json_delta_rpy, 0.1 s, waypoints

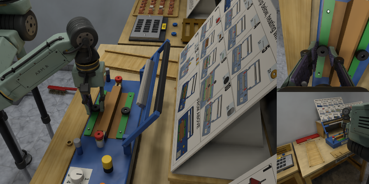R 553 -226 87, 0 0 -100, 99 12 0, 25. Base. Camera 793 -821 660, -13 76 -64, 99 14 -4

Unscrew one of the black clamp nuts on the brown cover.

{"arm": {"position": {"x": -0.1, "y": -0.2, "z": 0.0}, "rotation": {"roll": 0.0, "pitch": -0.5, "yaw": 28.3}, "grip": 0.00}, "base": {"forward": 0.3, "left": 0.6, "turn_left": 0.0}}
